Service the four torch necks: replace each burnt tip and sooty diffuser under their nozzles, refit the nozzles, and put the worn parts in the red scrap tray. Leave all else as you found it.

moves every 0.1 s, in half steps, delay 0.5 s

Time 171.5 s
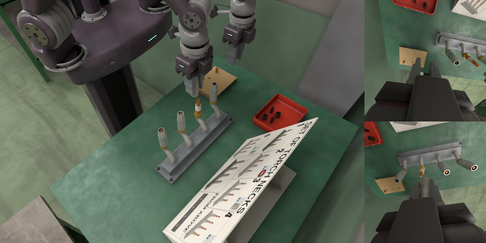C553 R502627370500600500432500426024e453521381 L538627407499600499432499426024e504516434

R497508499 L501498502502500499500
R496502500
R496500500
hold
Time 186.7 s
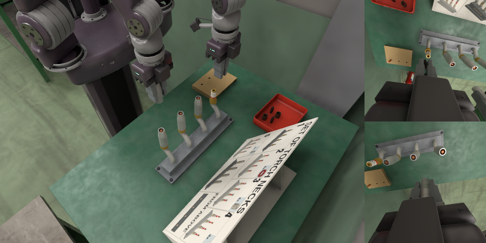C553 R474624362500600500432500426024e434512379 L525625386500600499432499427009e497517424

L583566519
L582568517
L584568516
L582568517
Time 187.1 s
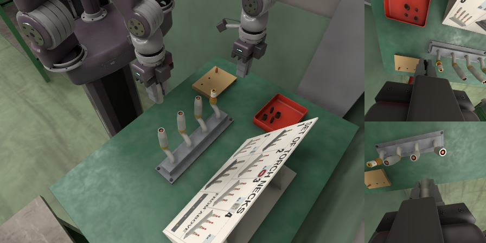C553 R474624362500600500432500426024e434512379 L542631389499600500432499427009e508523423

L582568517
L578566516
L566560515
L542548509
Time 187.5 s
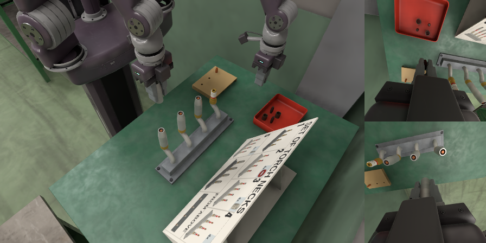C553 R474624362500600500432500426024e434512379 L560644393499600500432499427009e521537422

L519536505
L503518501
L498506501
hold
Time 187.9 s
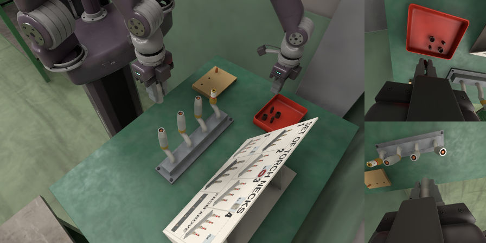C553 R474624362500600500432500426024e434512379 L577658396499600500432499426009e533554422

hold
L497506499
L497516499
L498532501
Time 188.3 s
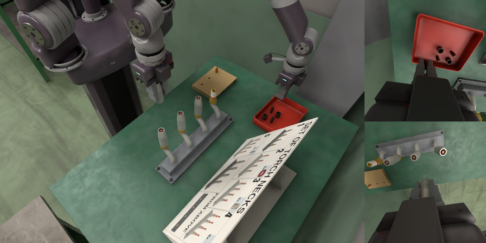C553 R474624363500600500432500426024e434512379 L583666398500600500432500426009e537563423

L496544501
L496542501
L498532501
L498518501
